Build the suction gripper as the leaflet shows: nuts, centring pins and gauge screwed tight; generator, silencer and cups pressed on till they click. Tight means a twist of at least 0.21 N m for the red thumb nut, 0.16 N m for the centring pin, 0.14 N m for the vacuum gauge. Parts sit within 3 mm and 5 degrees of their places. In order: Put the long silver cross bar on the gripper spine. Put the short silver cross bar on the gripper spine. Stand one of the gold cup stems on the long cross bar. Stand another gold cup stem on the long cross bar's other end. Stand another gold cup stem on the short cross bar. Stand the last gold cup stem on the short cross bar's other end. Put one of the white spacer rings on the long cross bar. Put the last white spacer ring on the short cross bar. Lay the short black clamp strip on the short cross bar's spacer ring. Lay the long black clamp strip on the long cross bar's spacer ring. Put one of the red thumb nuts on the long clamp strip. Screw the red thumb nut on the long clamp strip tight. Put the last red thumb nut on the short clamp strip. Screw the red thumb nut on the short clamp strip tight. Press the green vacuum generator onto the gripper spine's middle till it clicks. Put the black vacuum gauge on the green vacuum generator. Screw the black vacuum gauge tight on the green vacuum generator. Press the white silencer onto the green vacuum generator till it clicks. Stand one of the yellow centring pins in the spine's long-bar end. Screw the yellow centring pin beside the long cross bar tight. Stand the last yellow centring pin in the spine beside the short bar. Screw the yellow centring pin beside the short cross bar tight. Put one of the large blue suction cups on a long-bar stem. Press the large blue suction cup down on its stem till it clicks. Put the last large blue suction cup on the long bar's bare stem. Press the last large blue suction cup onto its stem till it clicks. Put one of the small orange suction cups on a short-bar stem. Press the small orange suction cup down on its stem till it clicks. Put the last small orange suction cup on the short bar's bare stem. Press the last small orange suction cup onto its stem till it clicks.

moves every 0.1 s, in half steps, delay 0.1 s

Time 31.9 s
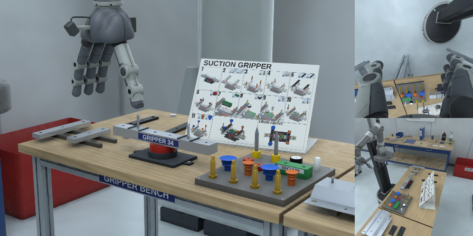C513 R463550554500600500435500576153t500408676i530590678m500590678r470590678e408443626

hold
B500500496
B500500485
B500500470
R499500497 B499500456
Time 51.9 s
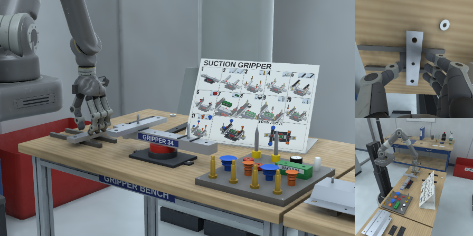C513 R422618739500600500579500439053t500460676i530537678m500536678r470537678e405464690

R499518497
hold
hold
R500500500
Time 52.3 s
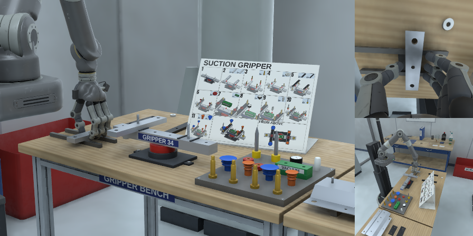C513 R421620738500600500579500439053t500460676i530537678m500536678r470537678e405465691

Rt500504500i500495500m500496500r500495500
Rt500505500m500495500
Ri500495500r500495500
Rt500505500i500495500m500495500r500495500
Rt500505500i500495500m500495500r500495500
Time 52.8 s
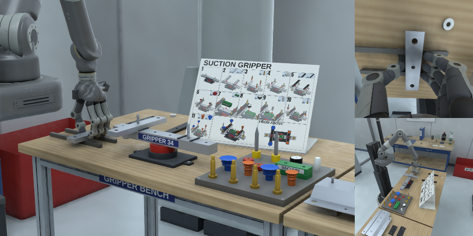C513 R421620738500600500579500439043t500465676i530531678m500531678r470531678e405465691

Rt500505500i500495500r500495500
Rt500499500i500495500m500496500r500495500
Rt500499500i500499500m500495500r500499500
Rt500504499i500498499m500499500r500498499
Rt500515496i500494498m500496499r500494498
Rt500524493i500489497m500492497r500489497
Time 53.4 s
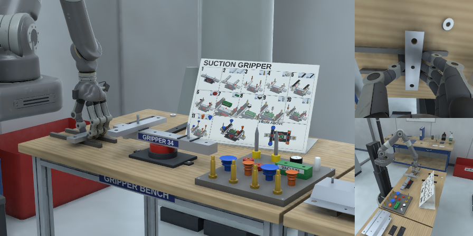C513 R422620738500600500579500439038t500467676i530527678m500527678r470527678e405465691

Rt500525491i500488496m500489496r500488496
Ri500487496m500488496r500487496
Ri500486496
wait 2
R503478499e507484486
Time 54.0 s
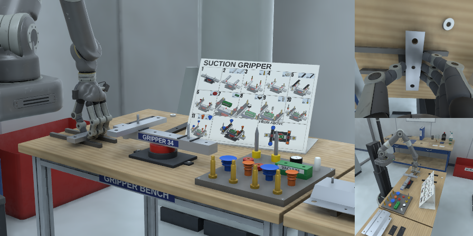C513 R421620738500600500579500439034t500469675i530527678m500527678r470527678e405465692

R504454495
R515428487
R528414478
R549416464
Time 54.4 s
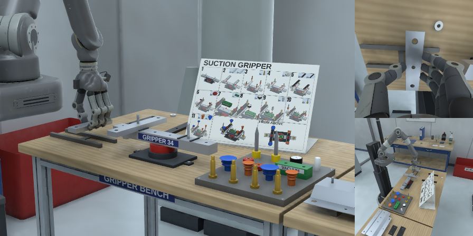C513 R425606736500600500579500439034t500469675i530527678m500527678r470527678e406456682

R569426449
R580442441
R584454436
R588466434
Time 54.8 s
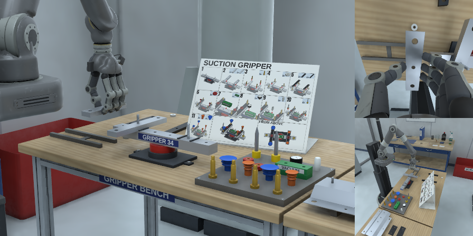C513 R442592723500600501579500439034t500469675i530527678m500527678r470527678e412446668

R589474432
R590478430
R590480430
R591482431
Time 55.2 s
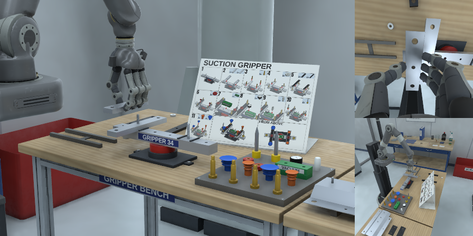C513 R461588707500600500579500439034t500469675i530527678m500527678r470527678e419443659

R590482433498500499500
R589482432
R590482430
R590486428
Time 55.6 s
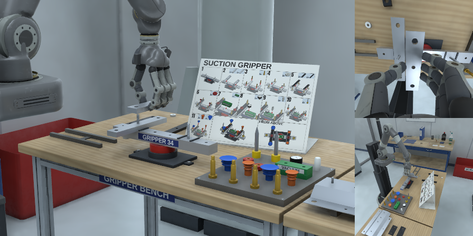C513 R482584692500600500579500439034t500469675i530527678m500527678r470527678e426443653

R590490430
R585498435
R577506442
R557514456
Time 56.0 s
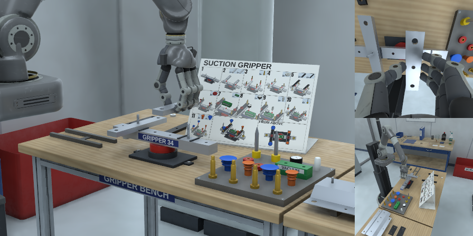C513 R500584677500600500579500439034t500469675i530527678m500527678r470527678e436446649

R535518473
R517516488e520510496
R506512496499500497500
R501506498
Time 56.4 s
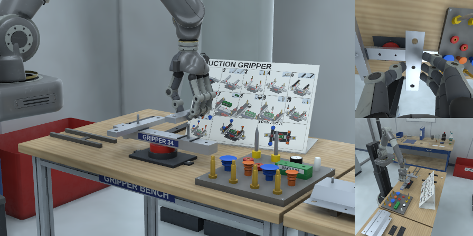C513 R506588673500600499579499439034t500469675i530527678m500527678r470527678e440448649

hold
hold
hold
hold
R500508500
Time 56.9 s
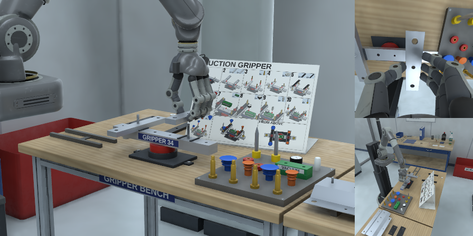C513 R506588673501600499579499439034t500469675i530527678m500527678r470527678e440448649

R499516502501500498500
R499514502
R499508502
R500508500
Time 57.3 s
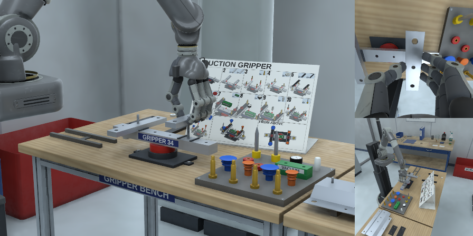C513 R506591674502600500579499439034t500469675i530527678m500527678r470527678e442449650

R500508500
R500504500
hold
hold
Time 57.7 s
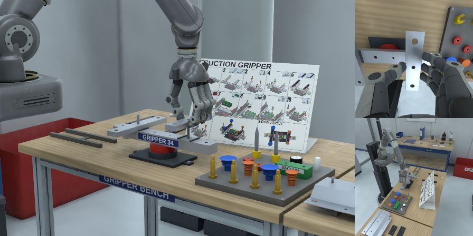C513 R506593674502600500579498439034t500469675i530527678m500527678r470527678e443450650

R500516500
R501534498
R501538498
R500534500
